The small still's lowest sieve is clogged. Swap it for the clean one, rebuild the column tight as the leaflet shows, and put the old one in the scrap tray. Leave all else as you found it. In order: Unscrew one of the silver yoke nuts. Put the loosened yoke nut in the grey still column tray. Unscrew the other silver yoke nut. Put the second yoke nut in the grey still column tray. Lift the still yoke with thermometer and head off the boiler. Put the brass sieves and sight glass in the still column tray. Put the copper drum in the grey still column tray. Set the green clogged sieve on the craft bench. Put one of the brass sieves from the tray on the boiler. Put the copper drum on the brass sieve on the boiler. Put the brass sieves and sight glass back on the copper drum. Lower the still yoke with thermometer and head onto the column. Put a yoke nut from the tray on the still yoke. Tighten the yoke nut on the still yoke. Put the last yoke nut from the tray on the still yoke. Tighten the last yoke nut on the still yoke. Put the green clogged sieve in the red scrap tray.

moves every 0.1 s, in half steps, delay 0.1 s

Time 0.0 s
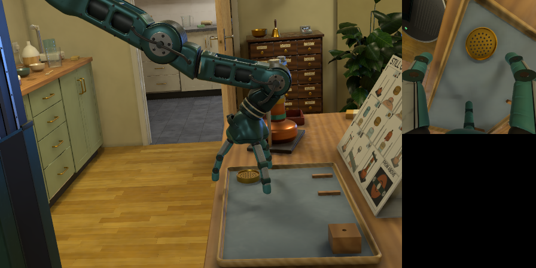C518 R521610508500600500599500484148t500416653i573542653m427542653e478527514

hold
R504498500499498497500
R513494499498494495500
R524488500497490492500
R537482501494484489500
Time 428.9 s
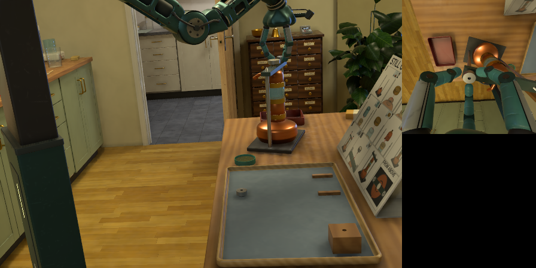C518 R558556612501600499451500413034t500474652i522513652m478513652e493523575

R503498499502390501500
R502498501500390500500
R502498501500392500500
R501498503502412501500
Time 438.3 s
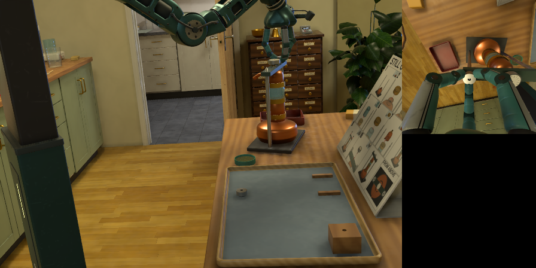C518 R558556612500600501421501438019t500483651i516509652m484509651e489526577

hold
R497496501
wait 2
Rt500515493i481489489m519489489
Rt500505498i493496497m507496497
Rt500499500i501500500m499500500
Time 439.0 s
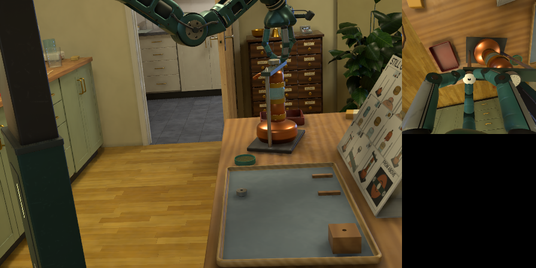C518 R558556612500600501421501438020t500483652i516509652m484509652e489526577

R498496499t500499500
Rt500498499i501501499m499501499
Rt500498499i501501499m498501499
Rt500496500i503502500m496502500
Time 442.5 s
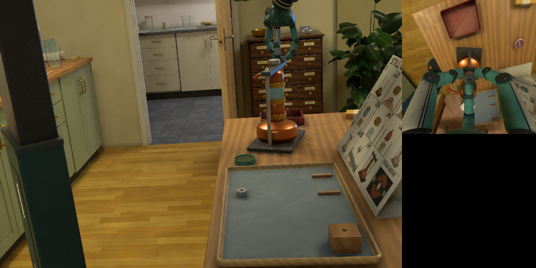C518 R558556612500600500563500422024t500480652i517510653m482510653e507495578

Rt500504500
Rt500502500
Rt500505498i492495497m509495496
Rt500510495i485491493m517490492
R501500498500502500500t500514493i480489489m522488488
R500500500500514500500t500514493i481489489m521488488
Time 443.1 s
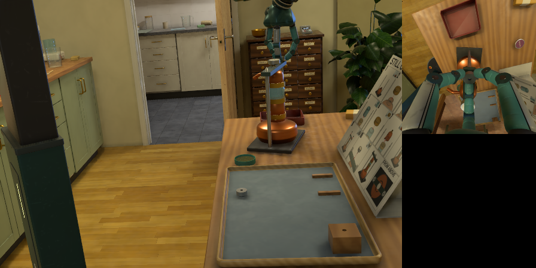C518 R558556612500600500563500422020t500483652i516509652m484509652e507496577

R500500500500530500500t500515492
R500498500500550500500i480489488m521488487
R501498498500566500500
R500498500501572498500t500515492i479488488m522488487
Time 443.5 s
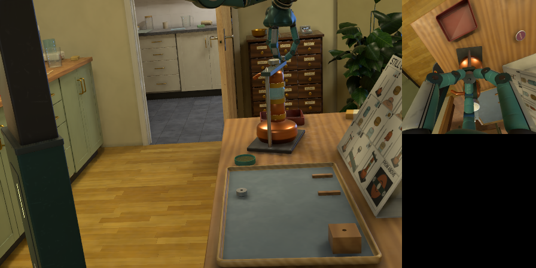C518 R558556612500600500534500406019t500483652i516509652m484509652e502508575

R500498500501574498500t500516491i479488487m523487486
R500498500500574500500
R500498500500574500500t500517491i478488486m523487485
R500498500500572500500i477488486m524487485
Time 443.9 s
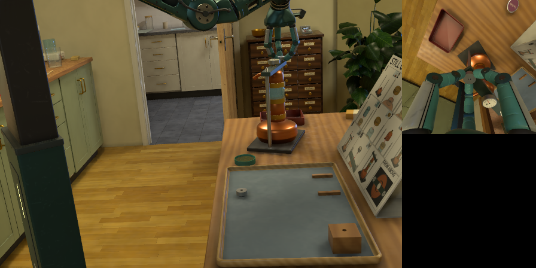C518 R558556612500600500481500402019t500483651i516509652m484509652e496519575

R498498499500572500500m524486484
R498498499500574500500t500518490i477487485m525486484
R498498499500572500500i475486484m526485483
R498498499500558500500i475486484
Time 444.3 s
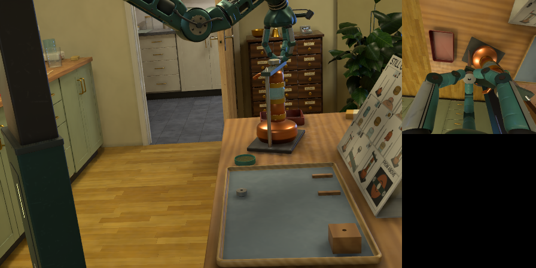C518 R558556612500600500435500424019t500483651i516509652m484509652e491525576

R498498499498542499500i475487484
R498498499498524499500i475487484
hold
hold
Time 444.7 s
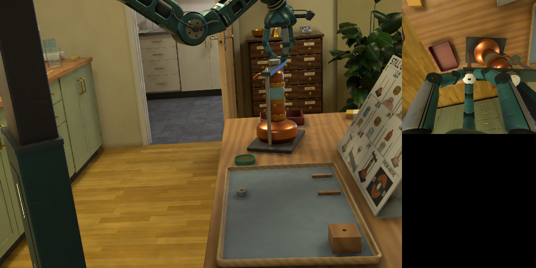C518 R558556612500600500421500439019t500483651i516509652m484509652e489526578

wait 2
R496496498
hold
R496496498
hold
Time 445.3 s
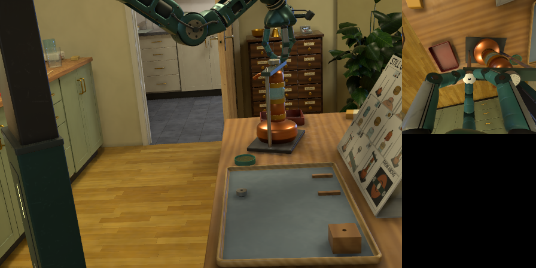C518 R558556612500600500421500439019t500483652i516509652m484509652e489526578

hold
Rt500510495i487493493m514492493
Rt500501500i499500500m501500500
Rt500499500i501500500m499500500
R496496498t500499500i501501500m499501500
Rt500499499i501501499m499501499
Rt500499499i502501499m498501499
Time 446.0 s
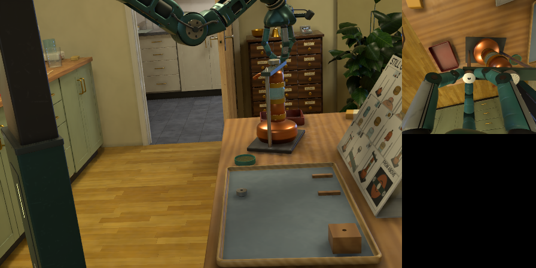C518 R558555612500600500421500439024t500480653i518510652m483510653e489526578

Rt500496499i504502500m495503500
Rt500495500
hold
hold
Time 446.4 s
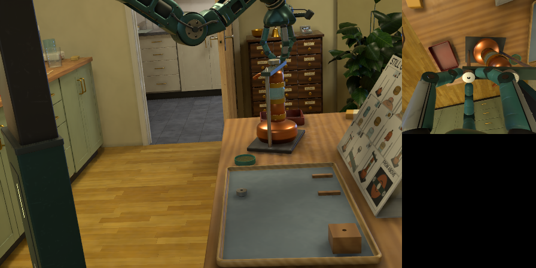C518 R558555612500600500421500439033t500475652i521512652m479512652e489526578

R500500500500488500500i501501501
R499500502500466500500
R500500500500440500500
R500500500502414501500
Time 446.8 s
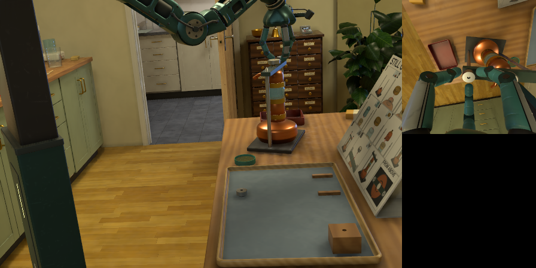C518 R558555612500600499437500422035t500474652i522513653m478513652e491525576

R501500498502396501500
R503500499502390501500
R503500499500390500500
R502498501500390500500
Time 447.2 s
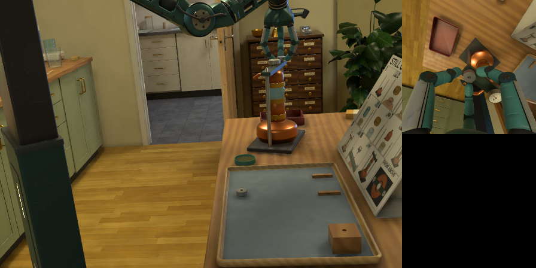C518 R558556612500600500499500400035t500474652i522513653m478513652e499515575

R500498500502402501500
R500498500502422501500
R498498499502450501500
R497498501500476500500
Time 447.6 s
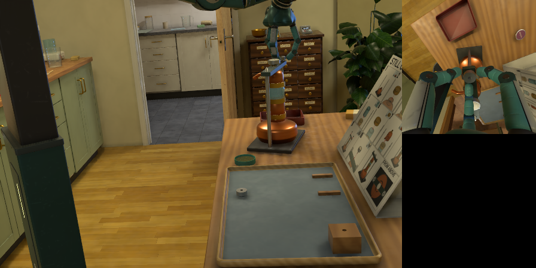C518 R558556612500600500558500419035t500474652i522513653m478513652e506498577

R500500500
hold
hold
hold
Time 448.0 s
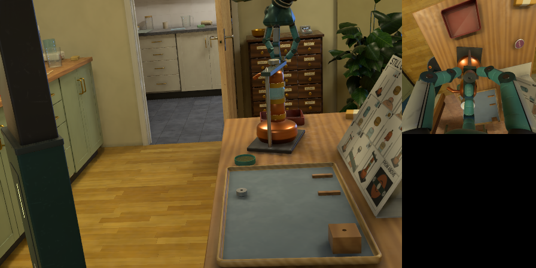C518 R558555612500600500563500422035t500474652i522513653m478513652e506496577

hold
hold
R502502501
hold
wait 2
